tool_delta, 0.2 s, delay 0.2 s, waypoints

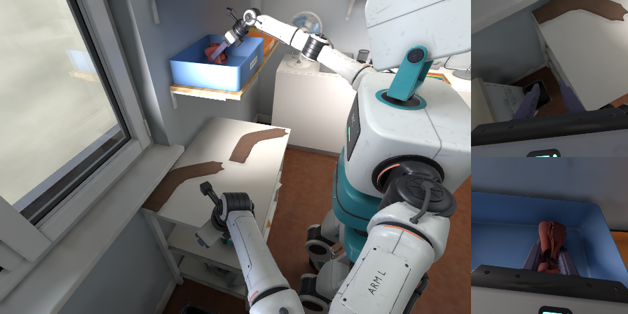R -108 383 1199, -67 68 30, 41 1 91, 32. L -98 645 374, -33 90 27, 63 0 78, 50. Base. Camera 1545, -2 66 75, 100 2 0

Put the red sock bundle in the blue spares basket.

R498499503500500500513 L500500500 B500500500
